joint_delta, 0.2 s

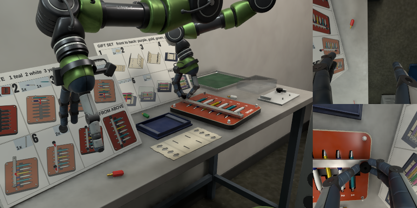R joints -51 37 37 22 -102 37, 392 219 60, 8 3 -100, 97 21 8, 17, tips 0 -18 145, 12 15 146, -12 16 146. L joints 80 38 56 -40 -95 -91, 120 828 187, 0 0 -100, -99 13 0, 126, tips 0 75 145, 12 -74 147, -12 -74 147. Torso joints 816. Base. Camera -395 1100 449, 69 -64 -34, -68 -73 -1

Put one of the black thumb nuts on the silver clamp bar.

R501501496499503498485t500511496i500491496m500491497 B500500500
